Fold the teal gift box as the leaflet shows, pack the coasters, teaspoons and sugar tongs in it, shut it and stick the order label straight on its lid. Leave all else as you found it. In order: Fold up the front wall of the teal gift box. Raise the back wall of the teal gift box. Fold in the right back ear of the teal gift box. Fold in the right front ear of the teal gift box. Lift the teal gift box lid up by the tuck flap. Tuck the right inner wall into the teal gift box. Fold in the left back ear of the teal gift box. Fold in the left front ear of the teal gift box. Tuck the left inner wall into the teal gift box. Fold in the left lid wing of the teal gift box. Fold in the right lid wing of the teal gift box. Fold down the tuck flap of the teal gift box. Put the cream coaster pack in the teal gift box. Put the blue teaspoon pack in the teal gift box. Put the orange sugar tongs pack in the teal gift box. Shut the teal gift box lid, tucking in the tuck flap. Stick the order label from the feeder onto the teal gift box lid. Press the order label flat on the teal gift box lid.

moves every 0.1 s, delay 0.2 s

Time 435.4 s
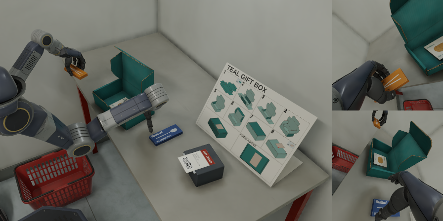C542 R483723481500600500467500595096t515489623i521605624m504605625r487606622l472602604e431693430 L393715558500600500433500426039t515483625i521429625m504428625r488429622l472432609e335709491

R520513498500488499500
R514516499500492499500
R509519500500495500500
R506521501
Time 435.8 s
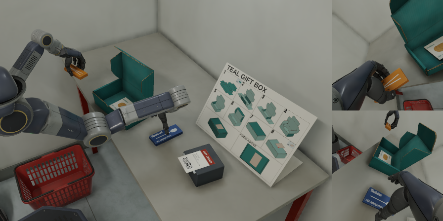C542 R494729481500600499447501585096t515489623i521605624m504605625r487606622l472602604e443685431 L393715558500600500433500426039t515483625i520428625m504428625r488429622l472432609e335709491

R504521501501499499500
R502519501
R501516501
R500513500
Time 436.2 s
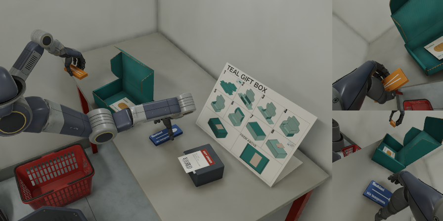C542 R497738482500600499444500583096t515489623i521605624m504605625r487606622l472602604e446682430 L393715558500600500433500426039t515483625i520428625m504428625r488429622l472432609e335709491

R499510499
R498507499
R499505499
hold
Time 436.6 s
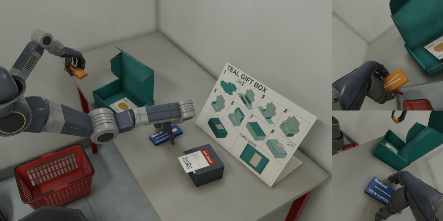C542 R497743482500600500444500583096t515489623i521605624m504605625r487606622l472602604e447682429 L393715558500600500433500426039t515483625i520428625m504428625r488429622l472432609e335709491

R499500499
hold
hold
hold
hold
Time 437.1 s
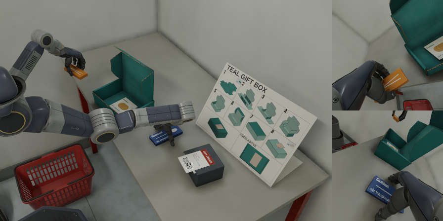C542 R497745482500600500445500583096t515489623i521605624m504605625r487606622l472602604e447682429 L393715558500600500433500426039t515483625i520428625m504428625r488429622l472432609e335709491

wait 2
R498498500
hold
R499499499
hold
R499499499t500502501i500497501m500496500r500496500l500496502
R498500500t500503501i500496501m500495500
